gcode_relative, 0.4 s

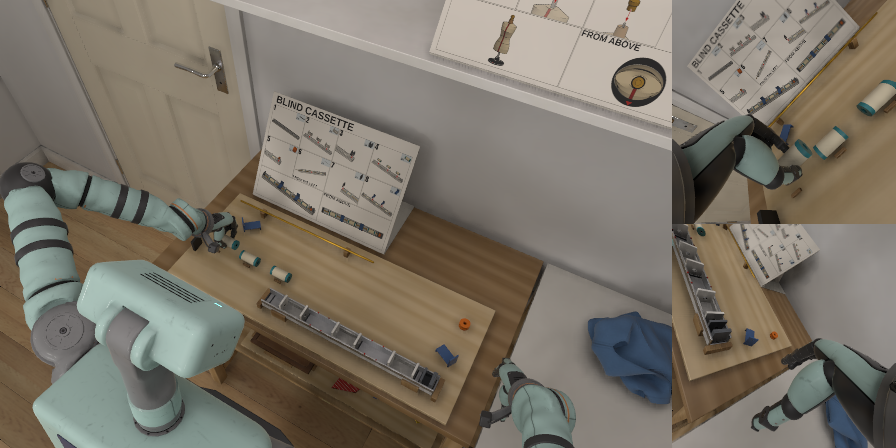R 441 -427 142, 0 -1 -100, 91 42 -1, 74, tips 13 -4 104, 17 81 107, 3 83 105. L 507 282 83, 0 -2 -100, -100 0 -1, 10, tips 13 -23 104, 13 -55 105, 5 -37 56. Base. Camera -39 -340 1128, 54 31 -78, 50 -87 0

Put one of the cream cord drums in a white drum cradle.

T1 G91 G1 X0.2 Y-0.4 Z-0.3 A0.0 B0.0 C0.0 S73.9
T2 G91 G1 X-28.5 Y-103.3 Z12.1 A-2.9 B-0.1 C0.2 S0.0
T2 M100 (middle) 0.0 -0.5 -1.5
